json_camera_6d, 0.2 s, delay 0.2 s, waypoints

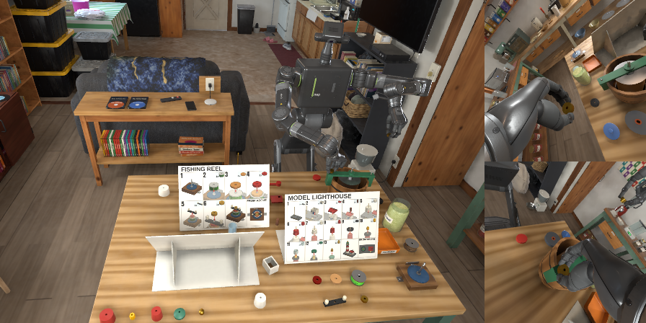R 440 41 1619, -5 80 59, 78 -34 52, 18, tips 15 29 124, 24 60 126, 6 64 126, -10 43 56, -22 42 51. L 745 -137 1648, -5 82 57, -20 -57 80, 19, tips 15 -28 124, 23 -63 125, 6 -62 125, -10 -43 56, -22 -42 51. Base. Camera 1161, 6 -81 -58
{"right": {"position": [0.440, 0.041, 1.619], "rotation": [-0.619, -0.488, 0.615, 0.784, -0.337, 0.521], "gripper": 0.018, "thumb": [0.015, 0.029, 0.124], "index": [0.024, 0.060, 0.126], "middle": [0.006, 0.064, 0.126], "ring": [-0.010, 0.043, 0.056], "little": [-0.022, 0.042, 0.051]}, "left": {"position": [0.745, -0.137, 1.648], "rotation": [-0.979, 0.071, -0.191, -0.197, -0.567, 0.800], "gripper": 0.019, "thumb": [0.015, -0.028, 0.124], "index": [0.023, -0.063, 0.125], "middle": [0.006, -0.062, 0.125], "ring": [-0.010, -0.043, 0.056], "little": [-0.022, -0.042, 0.051]}, "base": [0.000, 0.000, 0.000]}

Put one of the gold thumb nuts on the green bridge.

{"right": {"position": [0.440, 0.043, 1.619], "rotation": [-0.515, -0.524, 0.679, 0.856, -0.273, 0.439], "gripper": 0.003, "thumb": [0.015, 0.044, 0.120], "index": [0.023, 0.054, 0.123], "middle": [0.006, 0.054, 0.122], "ring": [-0.010, 0.042, 0.056], "little": [-0.021, 0.042, 0.051]}, "left": {"position": [0.746, -0.137, 1.648], "rotation": [-0.977, 0.075, -0.197, -0.205, -0.568, 0.797], "gripper": 0.005, "thumb": [0.016, -0.041, 0.121], "index": [0.022, -0.055, 0.123], "middle": [0.006, -0.056, 0.123], "ring": [-0.010, -0.043, 0.056], "little": [-0.022, -0.041, 0.051]}, "base": [0.000, 0.001, 0.000]}
